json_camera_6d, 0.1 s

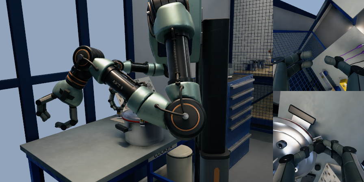R -100 93 1368, 4 98 21, -93 -4 36, 21, tips 0 -19 145, 12 19 146, -12 20 146. L -263 99 741, -55 81 21, 83 55 6, 25, tips 0 22 130, 12 -20 131, -12 -20 130. Base. Camera 556, -4 -98 -20
{"right": {"position": [-0.100, 0.093, 1.368], "rotation": [-0.361, 0.207, -0.909, -0.932, -0.037, 0.362], "gripper": 0.021, "thumb": [0.000, -0.019, 0.145], "index": [0.012, 0.019, 0.146], "middle": [-0.012, 0.020, 0.146]}, "left": {"position": [-0.263, 0.099, 0.741], "rotation": [0.070, -0.206, 0.976, 0.834, 0.548, 0.056], "gripper": 0.025, "thumb": [0.000, 0.022, 0.130], "index": [0.012, -0.020, 0.131], "middle": [-0.012, -0.020, 0.130]}, "base": [0.000, 0.000, 0.000]}

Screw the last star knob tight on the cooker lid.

{"right": {"position": [-0.101, 0.096, 1.370], "rotation": [-0.425, 0.205, -0.882, -0.904, -0.050, 0.424], "gripper": 0.006, "thumb": [0.000, -0.008, 0.141], "index": [0.012, 0.010, 0.144], "middle": [-0.012, 0.009, 0.143]}, "left": {"position": [-0.264, 0.099, 0.742], "rotation": [0.070, -0.206, 0.976, 0.835, 0.548, 0.056], "gripper": 0.025, "thumb": [0.000, 0.022, 0.130], "index": [0.012, -0.021, 0.130], "middle": [-0.012, -0.020, 0.130]}, "base": [0.000, 0.000, 0.000]}
